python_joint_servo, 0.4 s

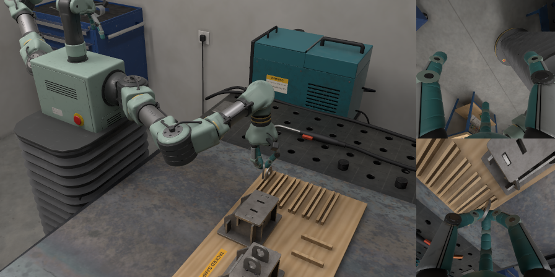R joints 88 126 -74 107 -133 124 7, 105 -665 147, 3 -9 -100, -35 93 -10, 1, tips 0 -12 146, 5 4 145, -5 4 145. L joints 137 56 -98 113 -106 139 -82, 347 289 330, 0 0 -100, 0 -100 0, 142, tips 0 82 147, 71 -41 147, -71 -41 147. Torso joints 326. Base. Camera -881 -1075 911, 72 44 -54, 53 -85 0
right.servo_j([1.540, 2.200, -1.291, 1.866, -2.316, 2.172, 0.120])
right.gripper.move(0.001)
right.move_thumb(0.000, -0.012, 0.146)
right.move_index(0.005, 0.004, 0.145)
right.move_middle(-0.005, 0.004, 0.145)
left.servo_j([2.385, 0.984, -1.702, 1.972, -1.850, 2.418, -1.429])
left.gripper.move(0.142)
left.move_thumb(0.000, 0.082, 0.147)
left.move_index(0.071, -0.041, 0.147)
left.move_middle(-0.071, -0.041, 0.147)
torso.move(0.326)
base.move(0.000, 0.000, 0.000)

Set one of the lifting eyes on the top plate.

right.servo_j([1.379, 2.335, -1.200, 1.667, -2.117, 2.071, -0.720])
right.gripper.move(0.005)
right.move_thumb(0.000, 0.005, 0.136)
right.move_index(-0.012, -0.008, 0.133)
right.move_middle(0.012, -0.007, 0.131)
left.servo_j([2.379, 0.987, -1.700, 1.977, -1.850, 2.413, -1.424])
torso.move(0.328)
